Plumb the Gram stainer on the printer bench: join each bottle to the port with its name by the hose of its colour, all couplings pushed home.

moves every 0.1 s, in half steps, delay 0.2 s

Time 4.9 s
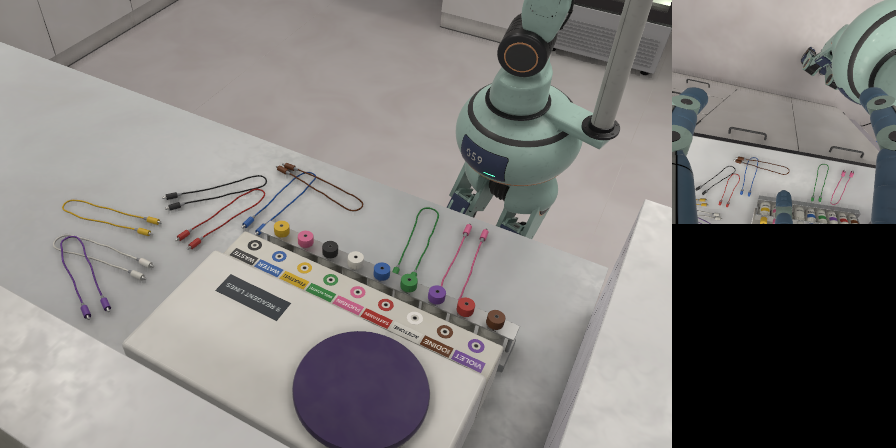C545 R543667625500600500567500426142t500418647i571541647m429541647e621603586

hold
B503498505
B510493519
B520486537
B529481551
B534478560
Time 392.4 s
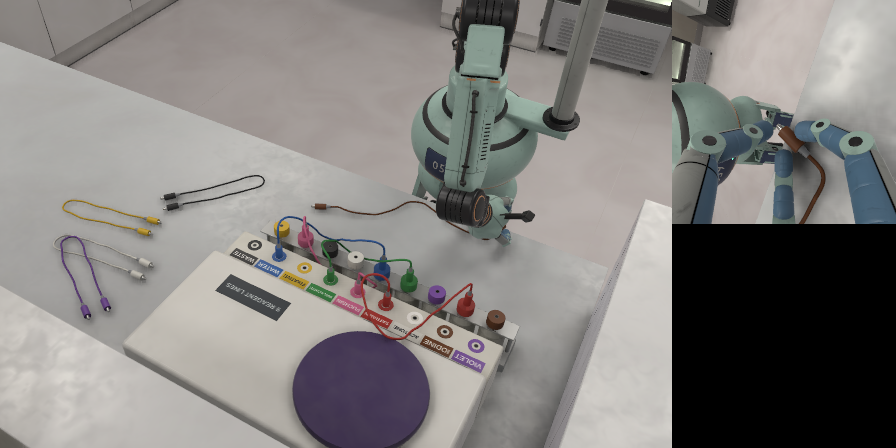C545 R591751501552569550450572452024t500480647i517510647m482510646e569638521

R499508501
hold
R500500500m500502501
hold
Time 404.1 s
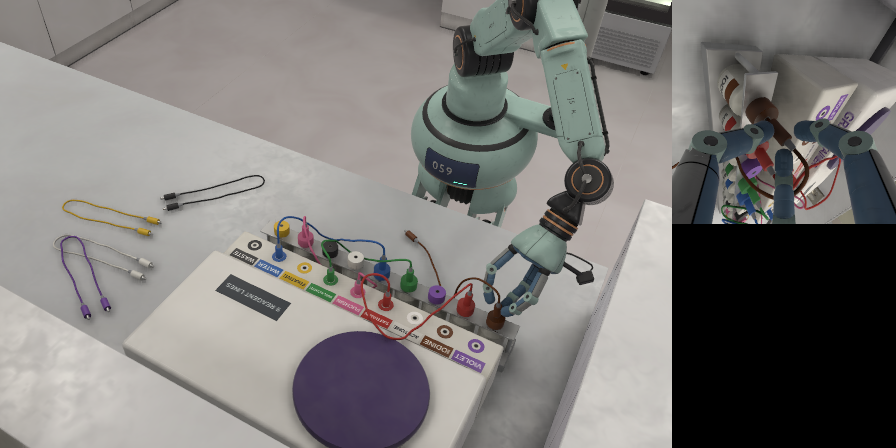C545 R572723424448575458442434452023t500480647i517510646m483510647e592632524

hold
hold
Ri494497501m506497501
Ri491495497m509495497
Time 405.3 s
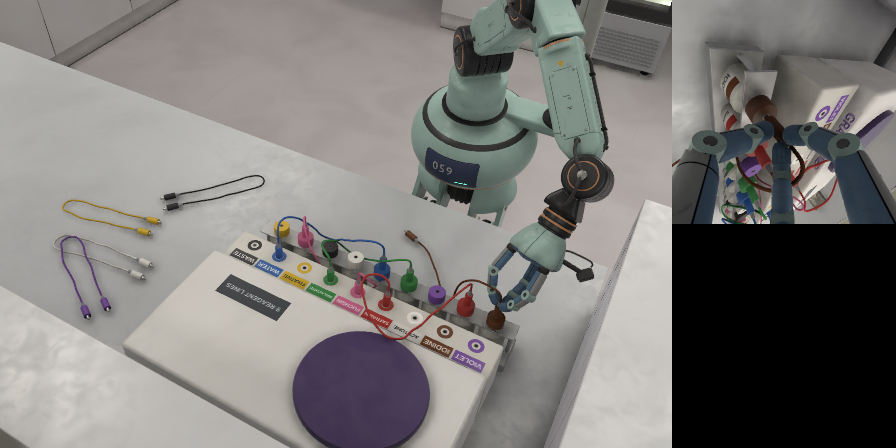C545 R572722424450577459441436451009t500481647i509503644m491503644e592632525

hold
R501502501
hold
R501504501
R501506501
R501508501
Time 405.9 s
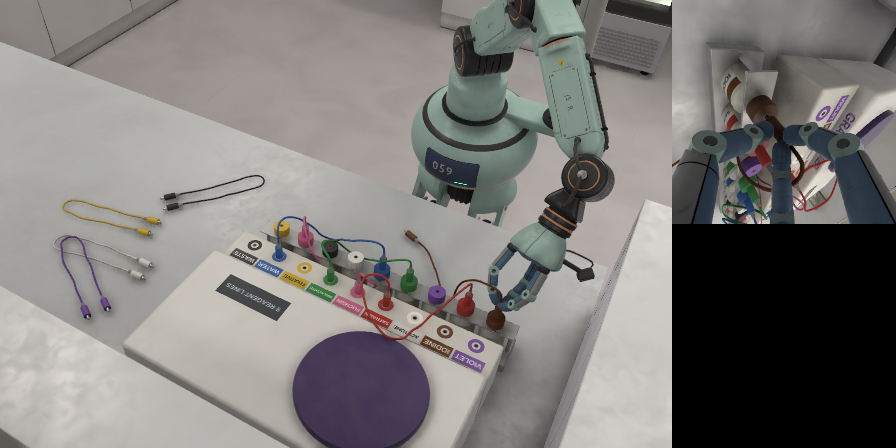C545 R572722424450577459441436451009t500481647i509503644m491503644e592632525

R501512501
R500512500
R500512500
R500514500
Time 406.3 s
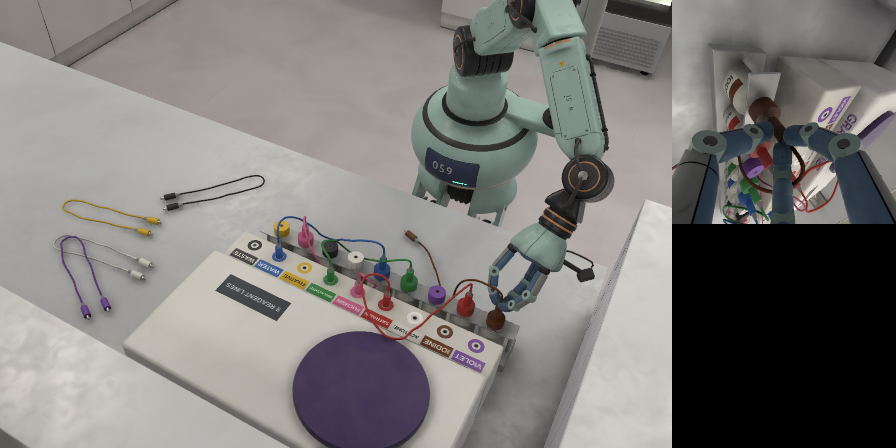C545 R572723425450576459441436451010t500481647i509504644m491504644e592632525

R500516500
R499516499
R499516499
R499516499
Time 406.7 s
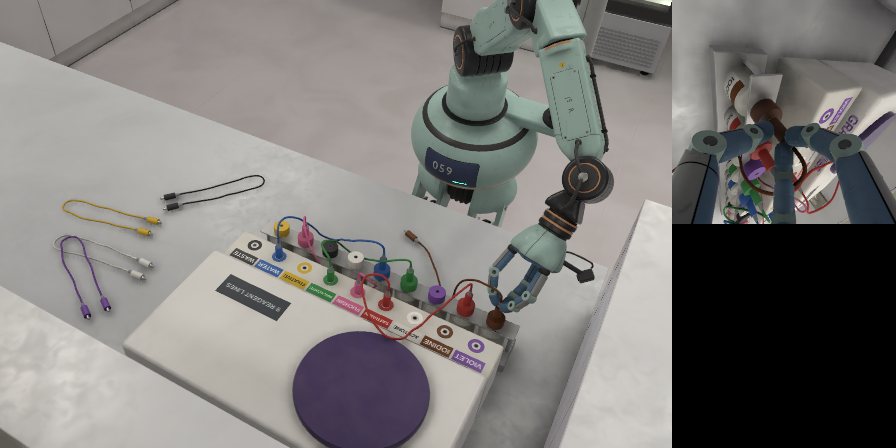C545 R573724425450576459442435451010t500481647i509505644m491505645e592632524

hold
R500514500
R499514499
hold
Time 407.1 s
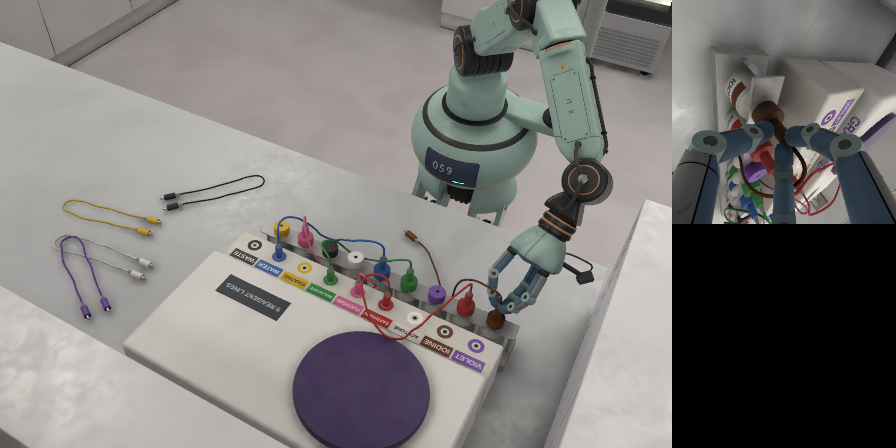C545 R573724425450576459442435451010t500481647i509505644m491505645e592632524

hold
R499508499
R499502499
R497496500
R497492500
R500492500
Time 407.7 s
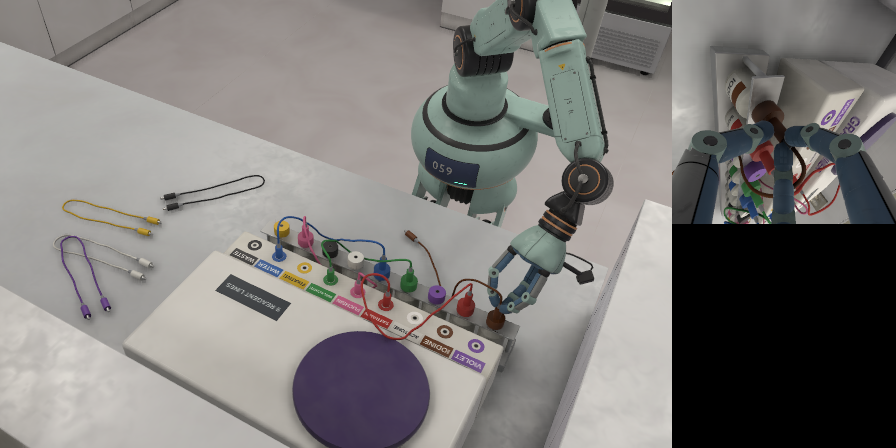C545 R573724425450577459442436451010t500481647i509504644m491504644e592632524

R500490500m509498496
Ri490500495
Rm508499496
Ri491501496
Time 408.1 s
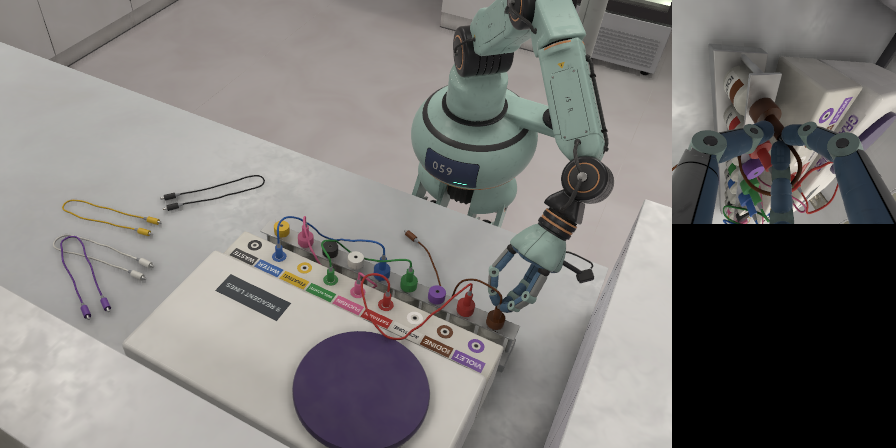C545 R572723424450577460441436450008t500481647i509501644m492501644e592632525

Rm507499497
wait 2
R509488508i511511504m489511503
R516476515i513512504m487513503
R523462522i514511504m485514503
R527448524i505503501m494505501
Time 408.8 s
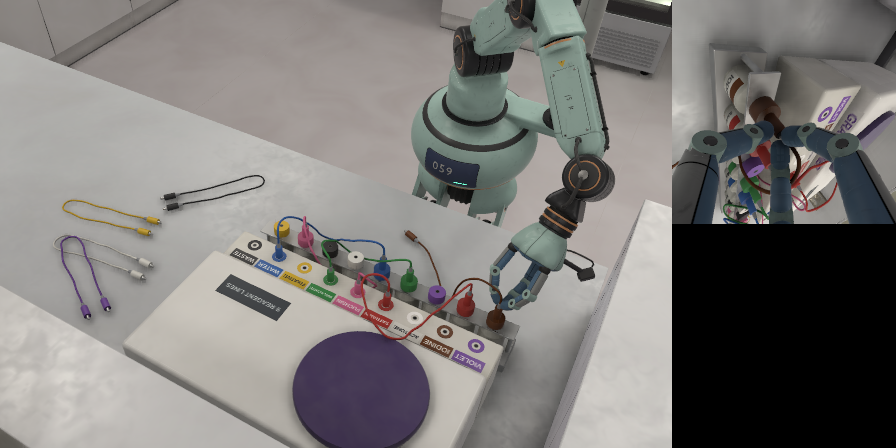C545 R573722425450577460441436451008t500481647i507503643m492502644e592631525

R531434525i499499500m500499500
R530428524m503497500
R520450517504496501500
R509478508509490506500
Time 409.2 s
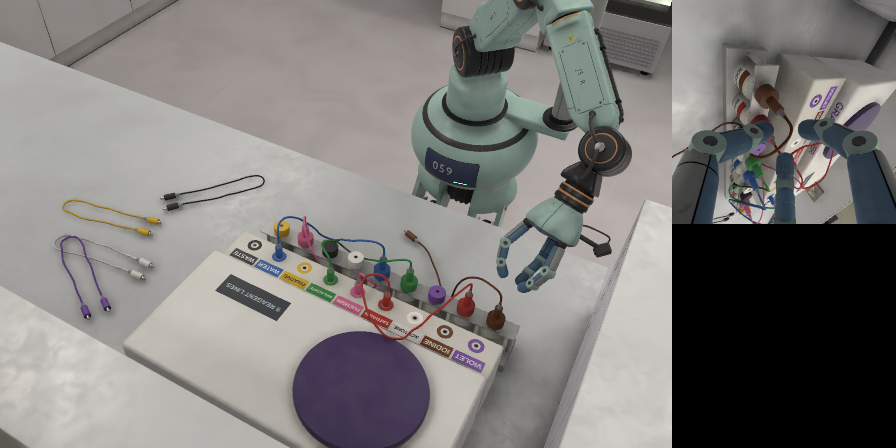C545 R579710430450577459442436451028t500480647i519512647m480513647e594625532

R503488506514484511500i500499500
R502488510519480512500
R500486514521478512500
R497486520521476512500
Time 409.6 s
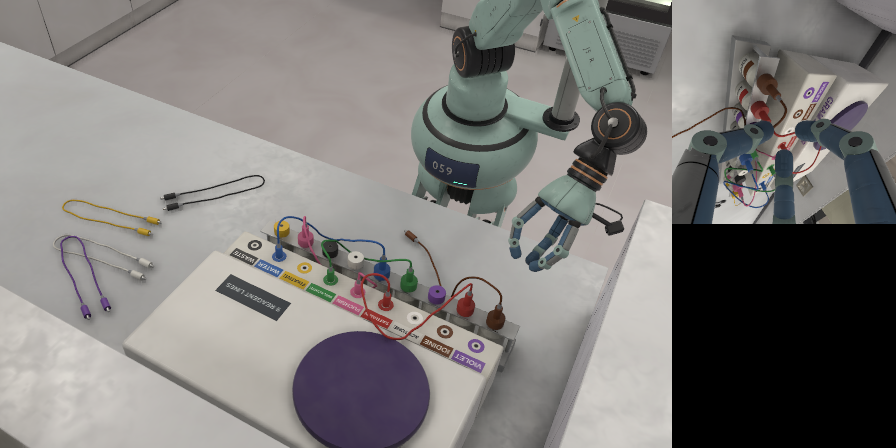C545 R582703433450577460448437443024t500480647i517511647m482511647e594621536

R496490524521478512500
R493490527521480512500
R491490530524480512500
R489494534526480511500
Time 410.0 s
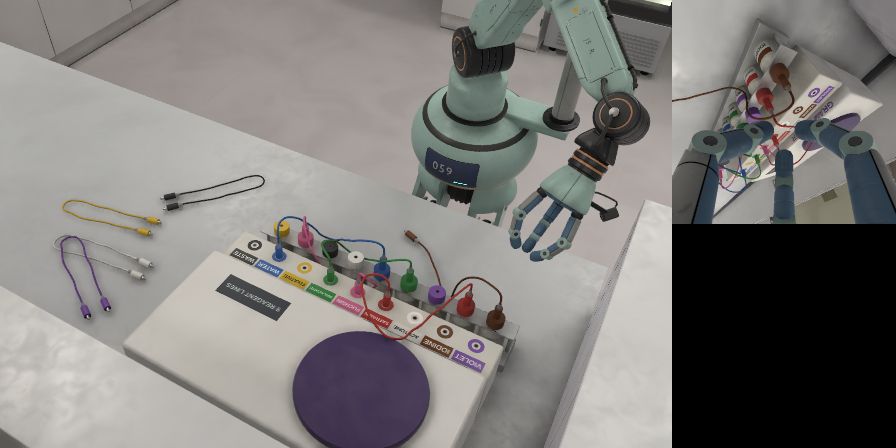C545 R581700437449578464465443426024t500480647i518510647m482510647e594620539

R482496538526480511500
R479496541524480510500
R478500548527482510500
R478502551528484508500
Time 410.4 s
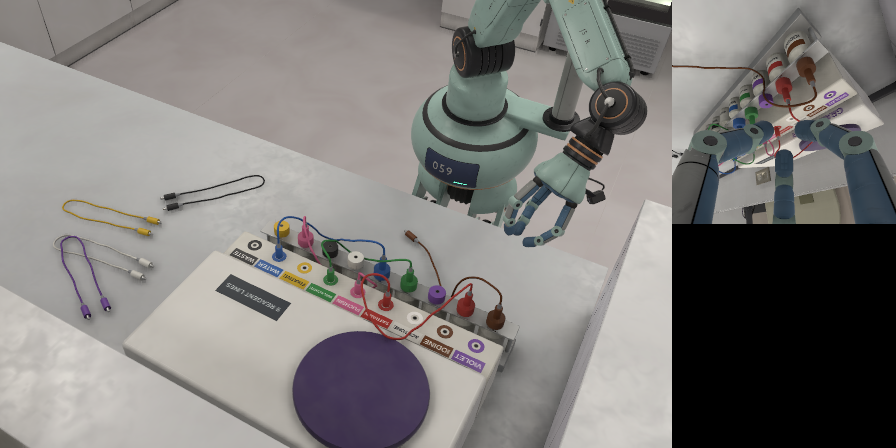C545 R578698445447579470483455412024t500480647i518510647m482510647e593617542

R475504551528484508500
R471504553528484508500
R470510554530486507500
R471514553528486505500
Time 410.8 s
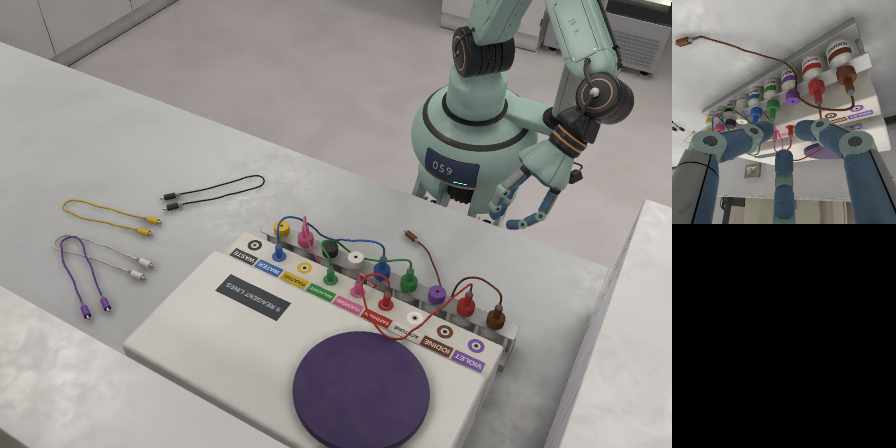C545 R573699456445581479498474404024t500480647i518510647m482510647e591614547

R470518551530486504500
R465520550531488505500
R467524546533490504500
R468530544533490501500
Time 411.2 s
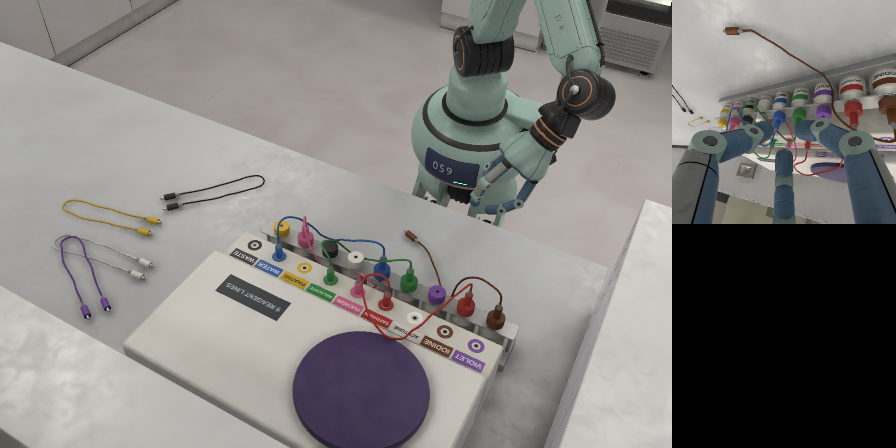C545 R567702468444582490511495401024t500480647i518510647m482510647e588612551

R468534544531490500500
R467538540531492500500
R465544536534492500500
R462548533533494498500
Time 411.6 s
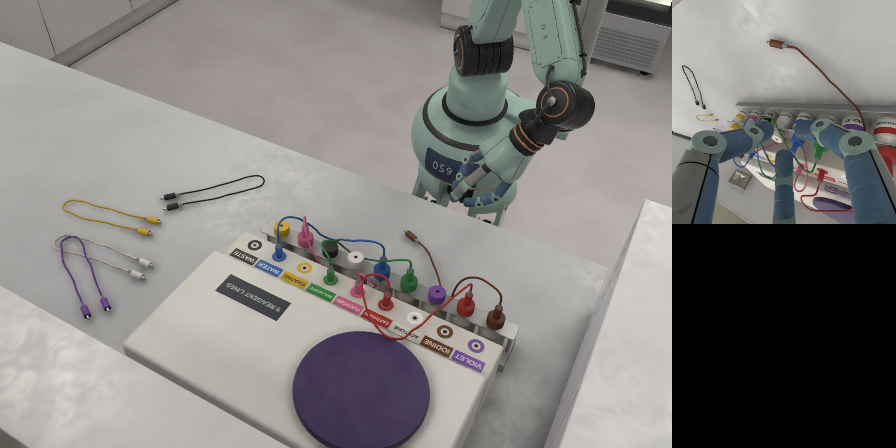C545 R559708479443582505519519404024t500480647i518510647m482510647e586613550

R462550533531494497500
R464552532532494495500
R467552532534494494500
R471552527532494492500
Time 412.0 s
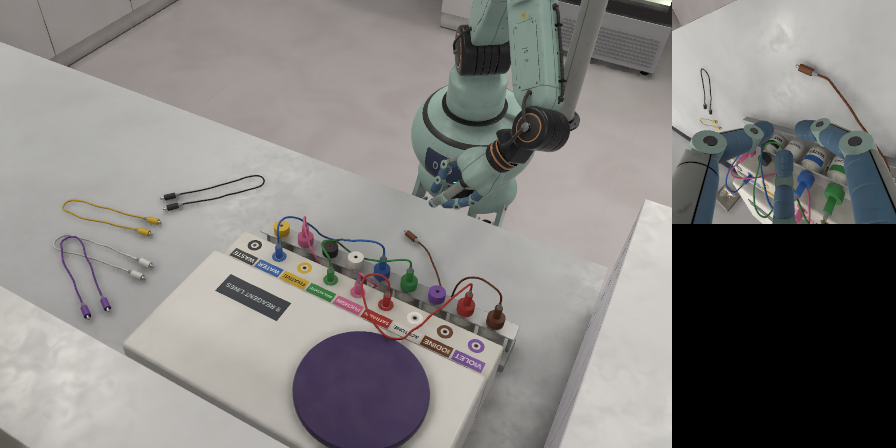C545 R551718487443579522525542412024t500480647i518510647m482510647e584617543

R476550524531492491500
R480548520530492490500
R487546513528490488500
R493546504527488487500
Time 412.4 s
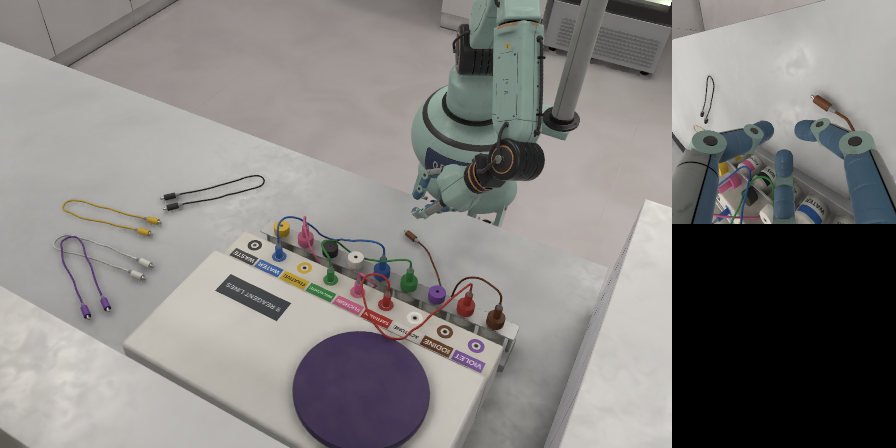C545 R545729494446575538532560427024t500480647i518510647m482510647e580624534

R499552499525488488500
R500558500522490491500
R500552500514494494500
R500536500507498496500
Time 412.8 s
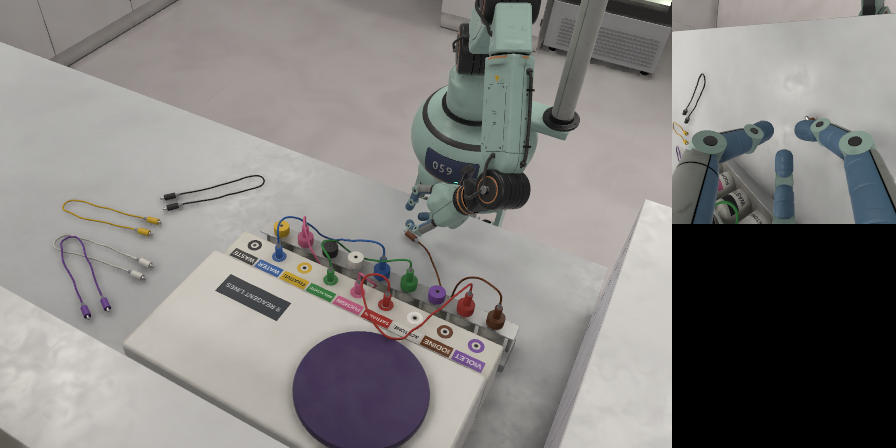C545 R543740496449571550543570444024t500480647i518510647m482510647e578633524

R500518500
R500506500500500500500
hold
hold
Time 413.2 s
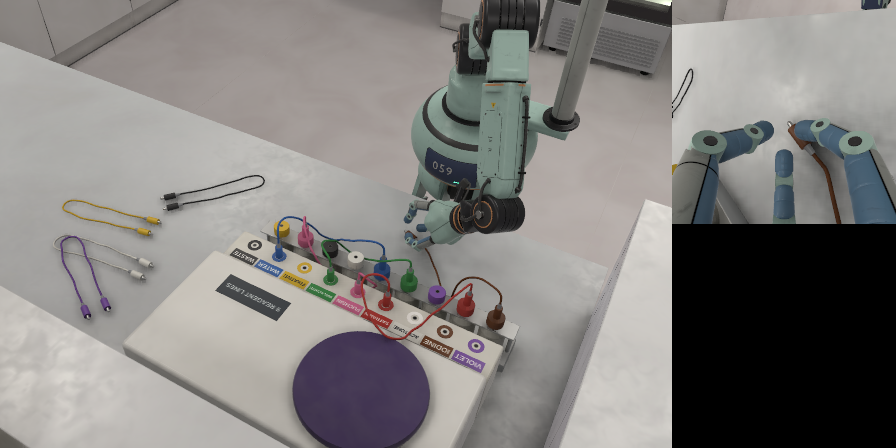C545 R543748496450568554547573450024t500480647i518510647m482510647e577640519

hold
R500502500500504500500
R501506501
R501510501500504500500
R501510501500504500500
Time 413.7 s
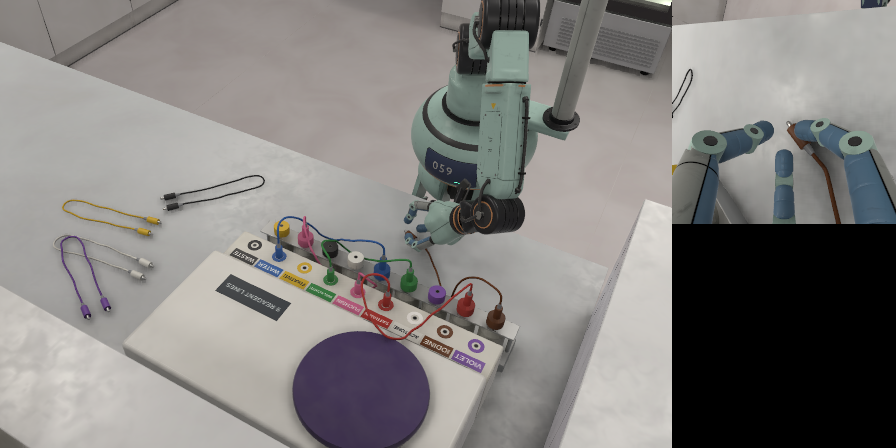C545 R543748496451568554546573450024t500480647i518510647m482510647e577640518

R500510500500504500500
R500512500
R500512500
R500510500
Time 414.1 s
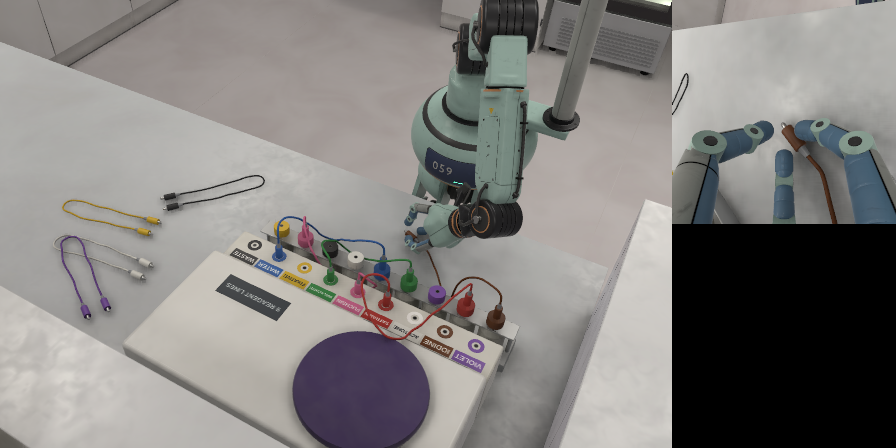C545 R543751496452568556545573448024t500480647i518510647m482510647e577642517

R500508500
hold
hold
R499502501i497499500m503499500
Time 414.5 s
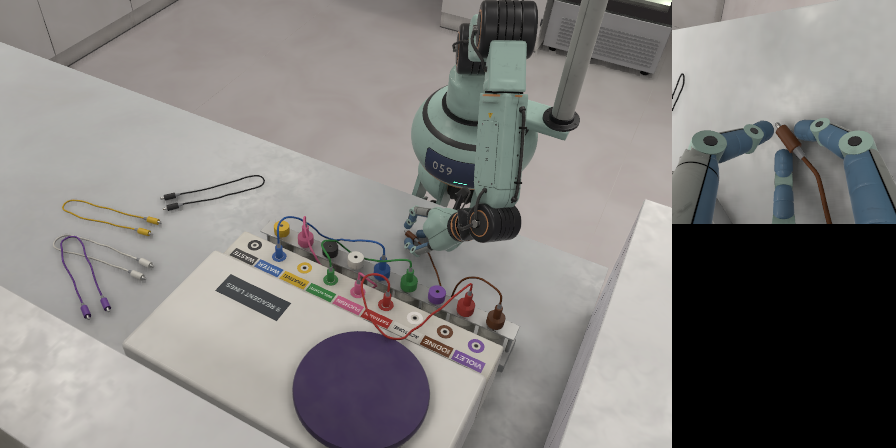C545 R543753496453568556544573448023t500480647i518509647m483509647e577643516

Ri493498501m507498501
Rm506498501
Ri497500501m503499501
Ri500502501m500502501
Ri500503501m500503501
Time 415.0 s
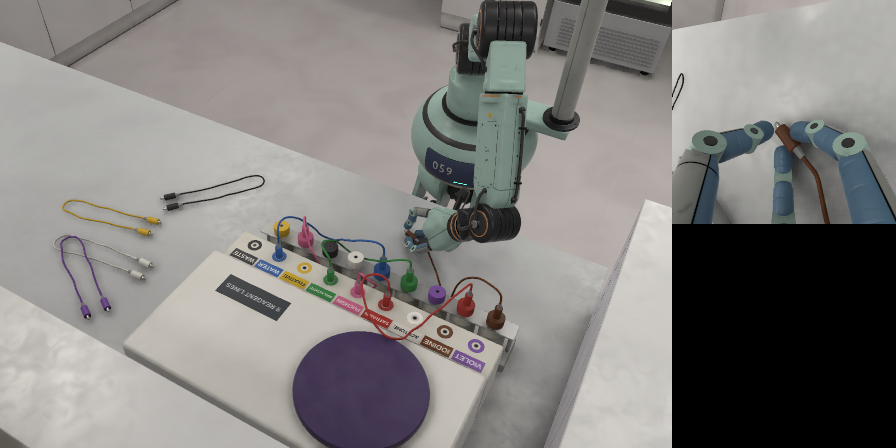C545 R543753496453568556544573448017t500480647i514507648m486507647e576643516

Ri501503501
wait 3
Rt500504500i487494493m513494493
hold
hold
Ri489498496m511498496
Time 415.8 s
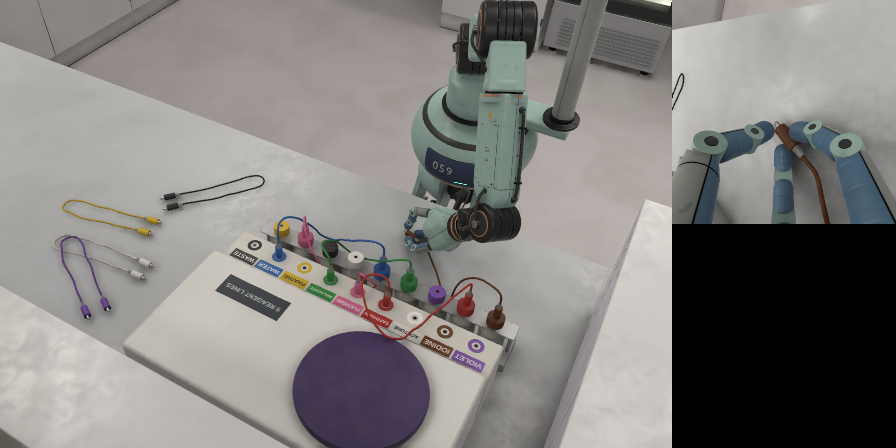C545 R543753496453568556544573448014t500482647i513506647m488506647e576643516

hold
Ri489500496
hold
hold
